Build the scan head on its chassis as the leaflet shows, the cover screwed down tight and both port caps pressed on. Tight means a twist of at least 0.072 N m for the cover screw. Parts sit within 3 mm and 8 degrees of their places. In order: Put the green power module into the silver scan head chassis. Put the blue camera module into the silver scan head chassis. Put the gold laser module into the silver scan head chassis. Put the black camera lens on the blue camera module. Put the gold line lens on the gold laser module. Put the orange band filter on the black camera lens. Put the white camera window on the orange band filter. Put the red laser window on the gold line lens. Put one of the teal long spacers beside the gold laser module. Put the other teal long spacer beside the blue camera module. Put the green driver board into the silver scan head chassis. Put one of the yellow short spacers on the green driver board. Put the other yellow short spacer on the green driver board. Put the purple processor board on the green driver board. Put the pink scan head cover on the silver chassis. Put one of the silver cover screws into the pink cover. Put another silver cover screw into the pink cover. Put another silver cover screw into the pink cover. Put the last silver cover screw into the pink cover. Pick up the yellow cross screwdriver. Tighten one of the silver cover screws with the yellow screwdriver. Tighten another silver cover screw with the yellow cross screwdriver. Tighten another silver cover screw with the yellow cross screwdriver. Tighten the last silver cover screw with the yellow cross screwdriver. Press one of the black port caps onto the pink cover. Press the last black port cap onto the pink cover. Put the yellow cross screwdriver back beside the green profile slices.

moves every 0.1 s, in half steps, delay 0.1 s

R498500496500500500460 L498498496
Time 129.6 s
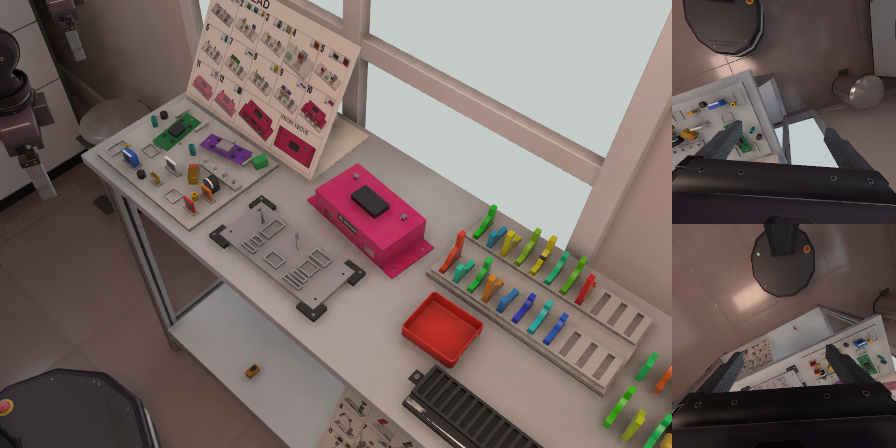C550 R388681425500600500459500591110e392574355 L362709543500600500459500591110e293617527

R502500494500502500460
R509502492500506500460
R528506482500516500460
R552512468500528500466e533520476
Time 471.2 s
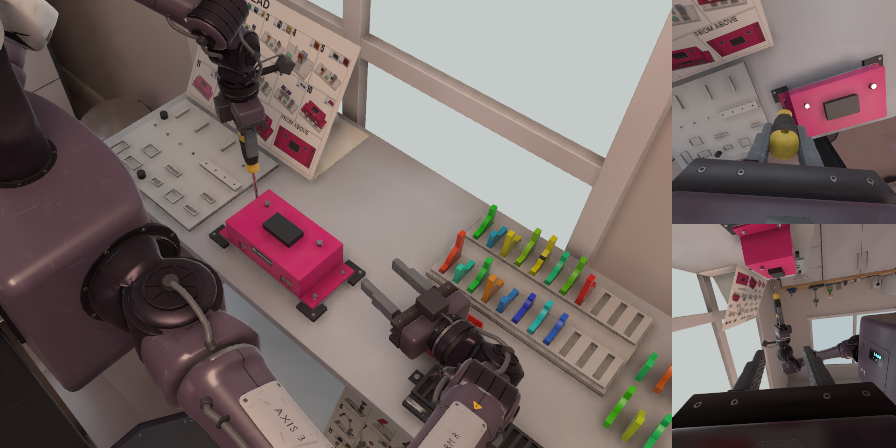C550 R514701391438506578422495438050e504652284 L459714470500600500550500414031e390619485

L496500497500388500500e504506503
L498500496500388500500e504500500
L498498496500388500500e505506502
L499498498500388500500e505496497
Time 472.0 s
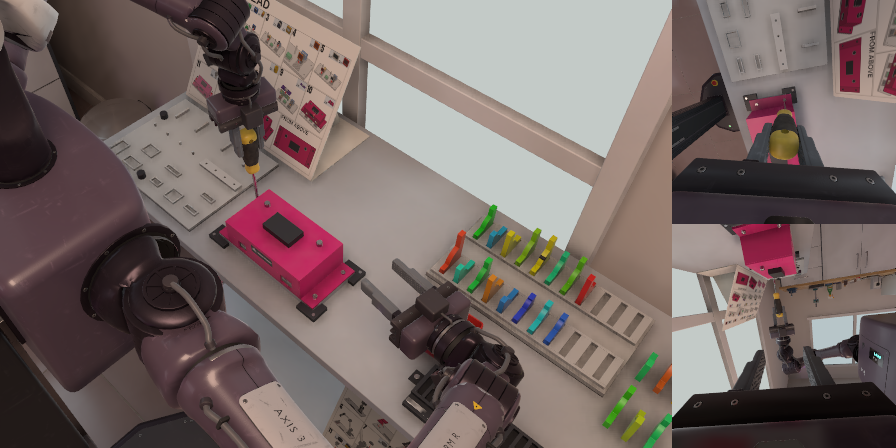C550 R514701391438506578422496438050e504652284 L459714469501600500579500562031e390622486

L500498500500386500500e506500499
L500500500500386500500e506500499
L500500500500388500500
L498498501499388498500e503514505
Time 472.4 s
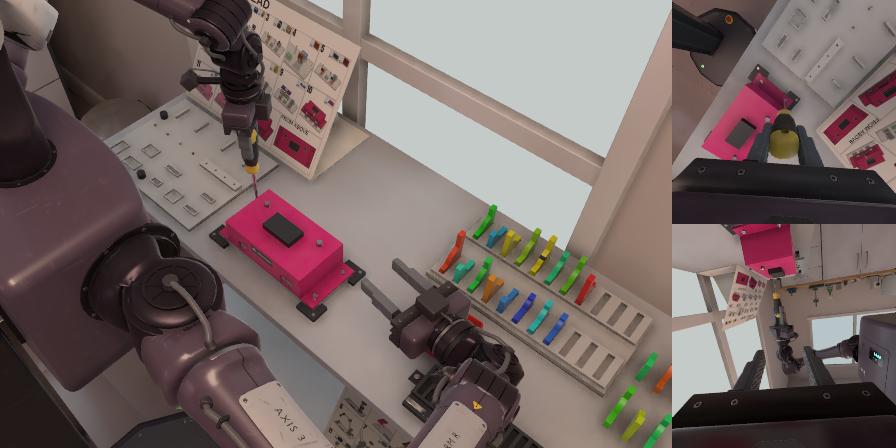C550 R514701391438506578422496438050e504652284 L459714469500600500505500600031e391621486

L496500502499386498500e502498499
L496498502500396500500
L497498499500436500500
L497500499500478500500
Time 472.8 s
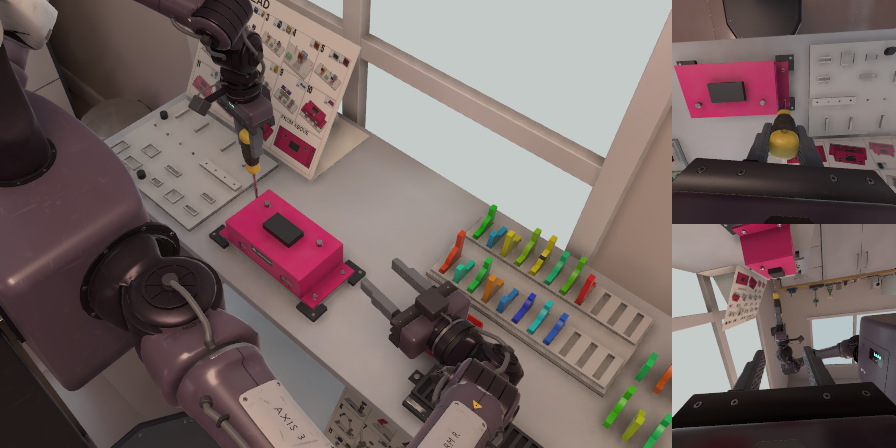C550 R514701391438506578422496438050e504652284 L460714469500600500433500574031e391622486

L496498502500496500500
L496498500
hold
L497504499499500498500e504498498
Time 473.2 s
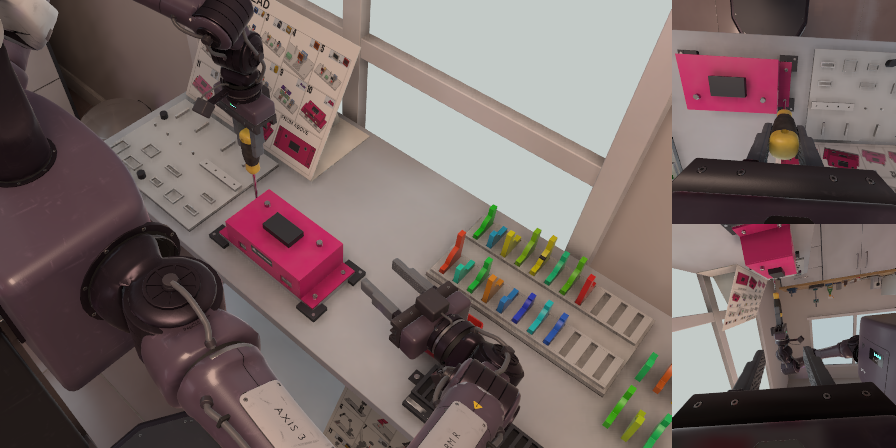C550 R514701391438506578422495438050e504652284 L460714469500600500430500571031e391623487

L498510501499506498500
L496508500500548500500
L496502497500592500500e507486492
L495500496500610500500
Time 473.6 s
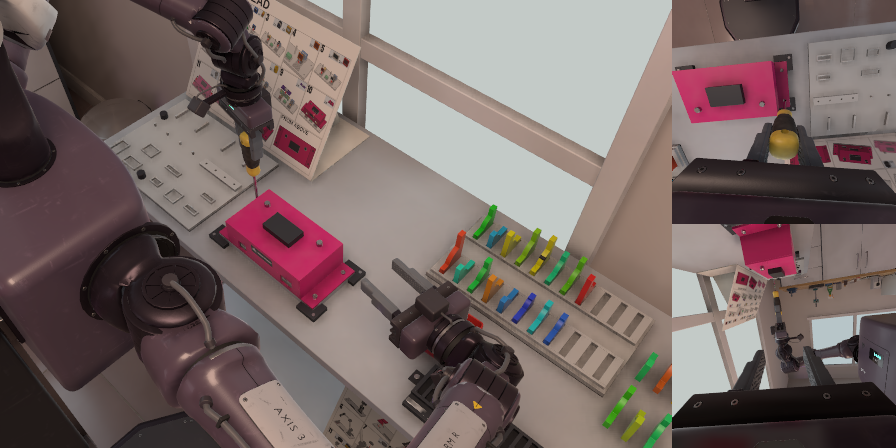C550 R514701391438506578422496438050e504652284 L460716469500600500449500586031e391622487

L494500497500612500500e505478488
L492500498500614500500
L493500499500614500500
L493500499500614500500e509478486
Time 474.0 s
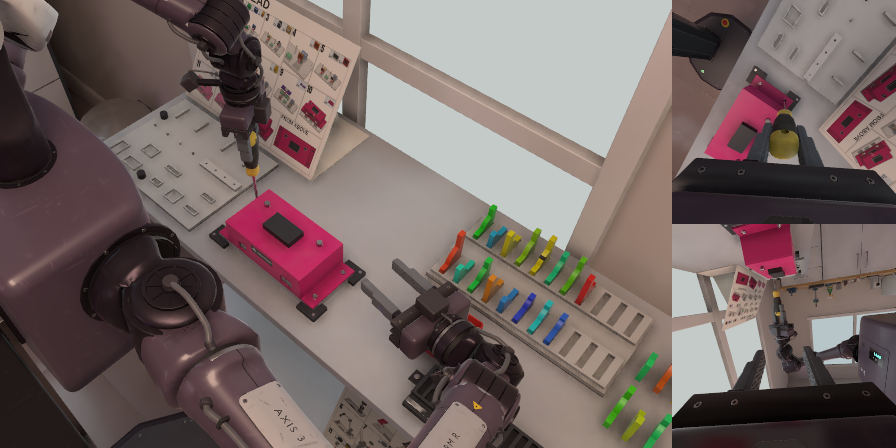C550 R514701391438506578422496438050e504652284 L459716469501600500532500595031e391618484

L494500501500614500500
L494500501500614500500
L495500503501614502500e507496496
L496500502501614502500
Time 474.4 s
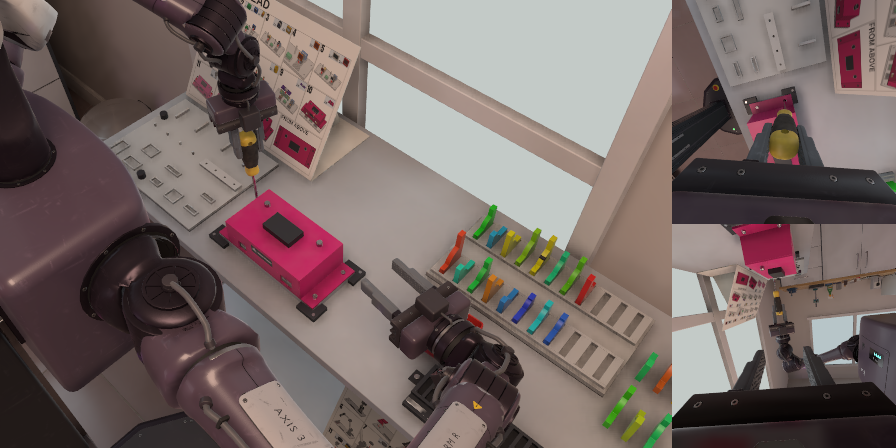C550 R514701391438506578422496438050e504652284 L459716469501600499593500537031e391613482

L495500503500614500500e504504500
L495500503500612500500
L496500502500612500500e504506503
L497500504502614499500
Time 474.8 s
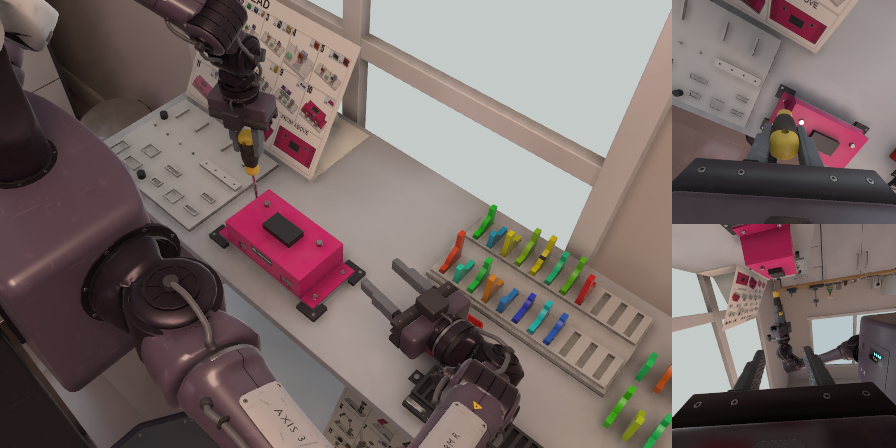C550 R514701391438506578422496438050e504652284 L458716470500600499588500453031e391613481

L497500504502614499500e504506503
L499500503502614499500
L499500503500614500500e507502501
L501500502500614500500
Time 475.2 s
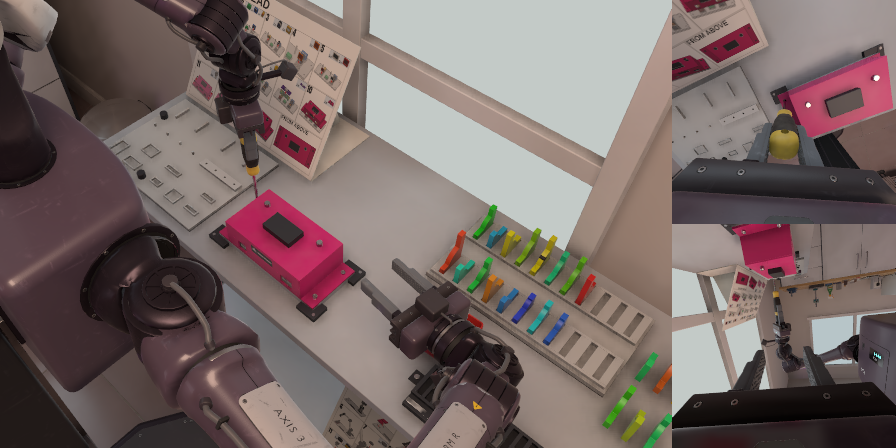C550 R514701391438506578422496438050e504652284 L459716470500600499521499402031e391613482

L500500500501614497500e506502499
L499500498501614497500
L499500498499604498500e504502500
L497492499499560498500e498508505
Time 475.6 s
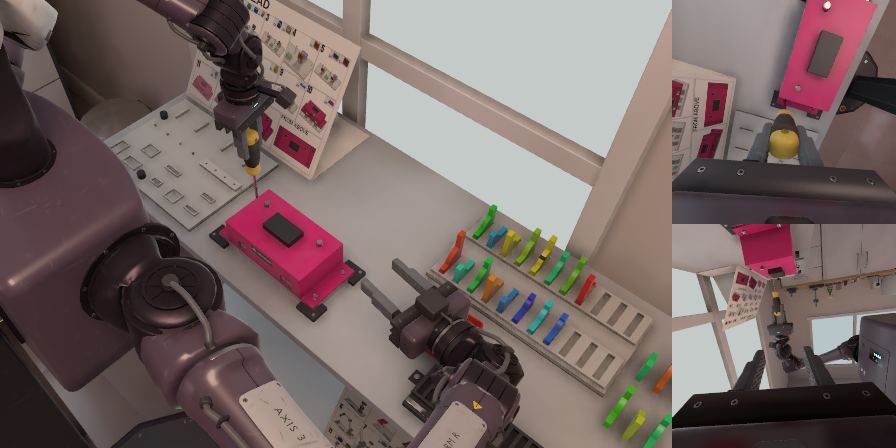C550 R514701391438506578422496438050e504652284 L459716470500600500440500420031e392613481

L496484500499506498500e493512508
L495486498500450500500
L493494499500408500500
L495498498500390500500
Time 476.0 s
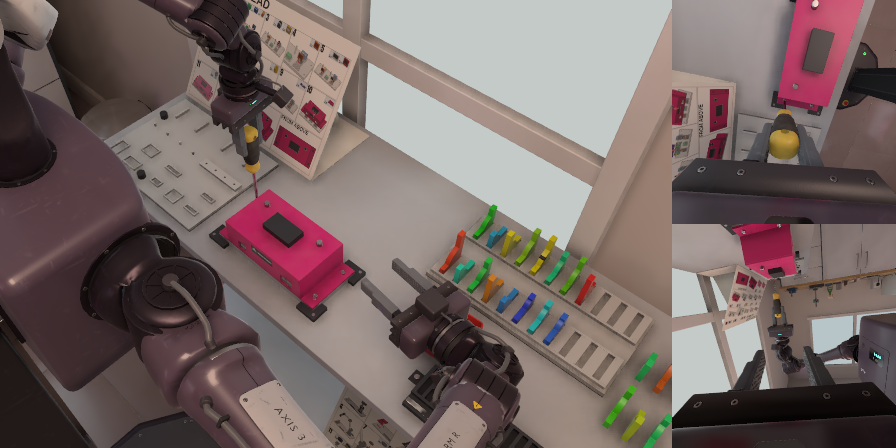C550 R514701391438506578422496438050e504652284 L459714470500600500449500414031e391615483

L495500498498388501500e502518508
L496500500500388500500e504508503
L496498497500388500500
L496498497500388500500
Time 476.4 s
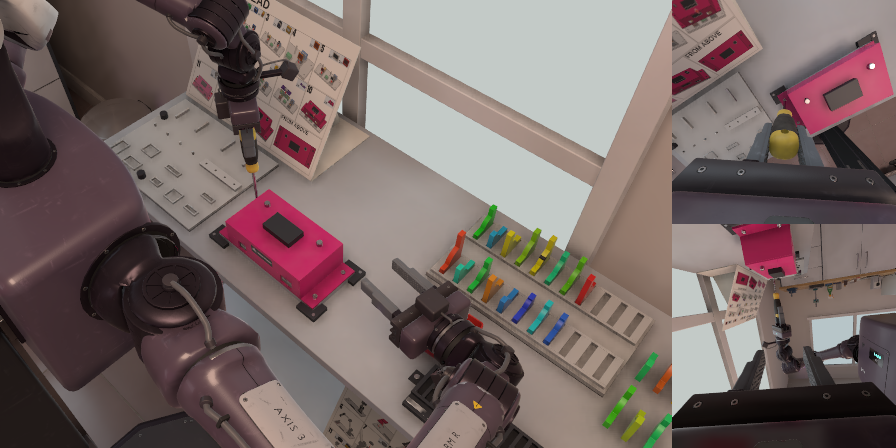C550 R514701391438506578422495438050e504652284 L459714470500600500531500405031e390618485

L496500497500388500500
L496500497500386500500e506502499
L496500497500388500500e506492494
L498498496500388500500
